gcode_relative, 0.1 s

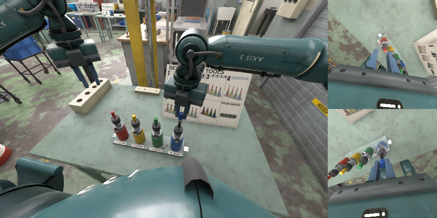R 375 12 1024, -1 0 -100, -17 -99 0, 16. L 389 329 1096, 0 0 -100, 64 -76 0, 25. Base. Head 12 46. Camera 108 17 1316, 68 14 -72, 21 -98 0

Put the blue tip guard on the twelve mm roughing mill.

T1 G91 G1 X0.6 Y-0.2 Z-2.4 A0.0 B0.0 C0.0 S8.7
